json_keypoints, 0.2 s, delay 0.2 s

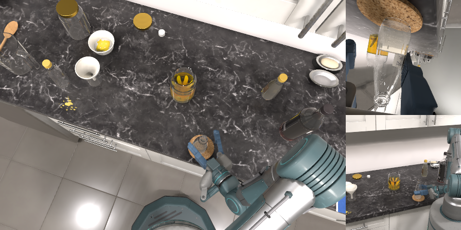R 356 -249 69, 92 17 -34, -17 98 6, 90. Camera 226 -96 1040, 26 -14 -95, -45 -89 1
{"arm": {"points": [245.4, -269.7, 109.9, 365.5, -302.9, 66.4, 347.3, -194.6, 72.4]}}

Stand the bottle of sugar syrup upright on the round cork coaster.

{"arm": {"points": [210.5, -265.0, 125.0, 330.6, -298.1, 81.5, 312.3, -189.8, 87.6]}}
